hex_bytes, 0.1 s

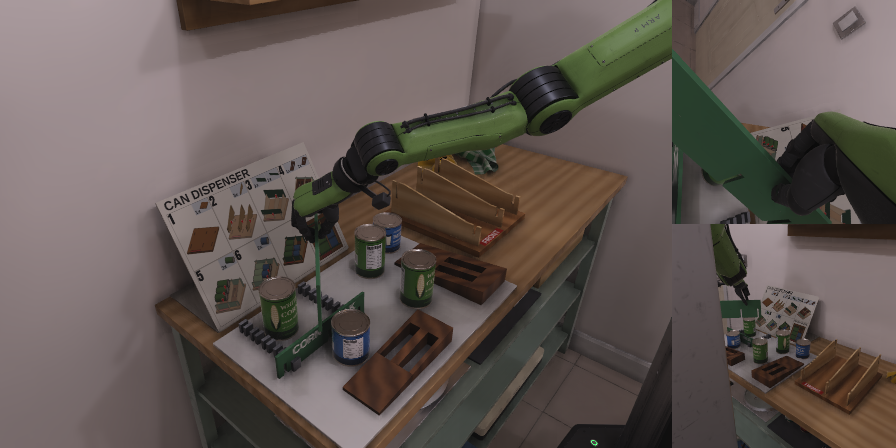R -50 498 789, -4 94 33, -100 -2 -7, 1, tips 14 38 124, 23 53 125, 5 53 124, -10 38 59. Base. Camera 1541, -1 52 86, 100 2 0

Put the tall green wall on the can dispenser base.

7DB7E88047FA80D803FFF8008008008008008008008008008008008007FF800792
